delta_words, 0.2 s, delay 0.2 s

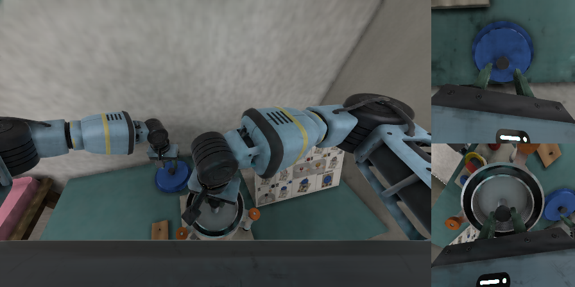R -2 411 155, 1 100 2, -96 0 28, 32. L -208 545 362, 0 100 0, -100 0 2, 47. Base. Camera 637, 0 74 67, 100 0 0

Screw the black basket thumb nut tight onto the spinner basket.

R near 4 cw 27 tipleft 1 open 15 L right 1 up 1 near 1 B500500500
